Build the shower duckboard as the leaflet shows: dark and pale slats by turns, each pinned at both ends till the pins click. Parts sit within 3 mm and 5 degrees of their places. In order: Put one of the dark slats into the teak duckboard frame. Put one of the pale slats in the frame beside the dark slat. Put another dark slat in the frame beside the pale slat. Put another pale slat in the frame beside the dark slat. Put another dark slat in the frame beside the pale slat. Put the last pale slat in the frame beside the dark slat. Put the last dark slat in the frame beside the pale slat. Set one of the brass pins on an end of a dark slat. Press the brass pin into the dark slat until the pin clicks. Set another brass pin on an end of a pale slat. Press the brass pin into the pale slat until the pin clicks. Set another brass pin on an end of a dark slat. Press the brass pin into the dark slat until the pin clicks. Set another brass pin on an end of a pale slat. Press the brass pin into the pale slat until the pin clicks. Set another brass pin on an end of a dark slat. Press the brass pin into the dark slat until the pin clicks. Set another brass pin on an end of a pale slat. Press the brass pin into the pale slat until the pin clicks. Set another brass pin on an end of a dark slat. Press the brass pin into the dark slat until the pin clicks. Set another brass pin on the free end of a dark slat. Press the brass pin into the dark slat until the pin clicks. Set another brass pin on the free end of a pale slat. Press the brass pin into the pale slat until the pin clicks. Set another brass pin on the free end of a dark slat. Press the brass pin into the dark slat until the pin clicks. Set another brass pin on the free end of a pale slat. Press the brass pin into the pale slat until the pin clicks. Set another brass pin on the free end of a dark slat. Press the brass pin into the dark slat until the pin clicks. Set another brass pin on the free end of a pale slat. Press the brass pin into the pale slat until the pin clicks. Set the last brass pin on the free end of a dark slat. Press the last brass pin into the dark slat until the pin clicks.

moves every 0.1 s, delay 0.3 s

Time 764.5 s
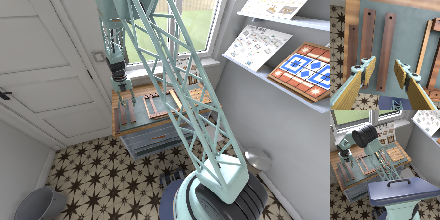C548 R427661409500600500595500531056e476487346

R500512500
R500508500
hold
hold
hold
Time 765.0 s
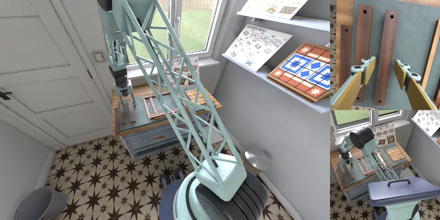C548 R426673411500600500595500531056e471496353

R500501500500500500460
R500501500500500500460
R500500500500500500460
R500499500500500500460
R500500500500500500461
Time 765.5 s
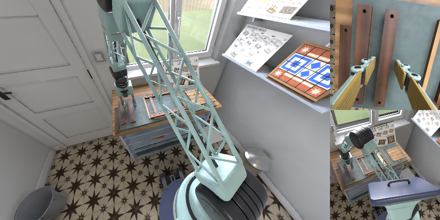C548 R426674411500600500595500531056e471496353

hold
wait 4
R502486500
R506472502
R521469506
R535478512
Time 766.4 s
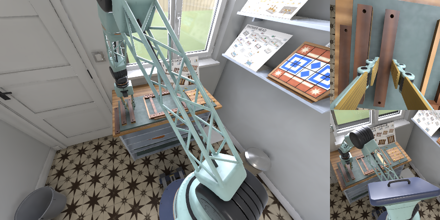C548 R426674411500600500595500531035e471496353

R545488516
R549495516
R550500517
R550500516
R549500516
